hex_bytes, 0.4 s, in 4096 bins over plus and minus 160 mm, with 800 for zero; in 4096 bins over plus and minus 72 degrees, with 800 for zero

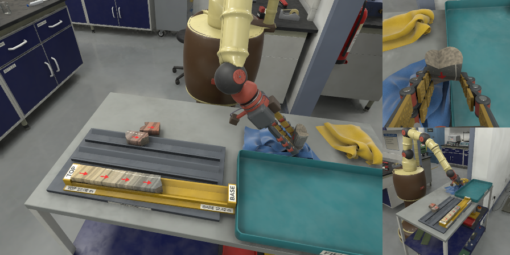R 308 490 489, 72 68 -13, -18 0 -98, 46. Base. Camera 583, 2 67 74, 100 -3 0

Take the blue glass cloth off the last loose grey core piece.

86F7C57747D072884AB7C800800800
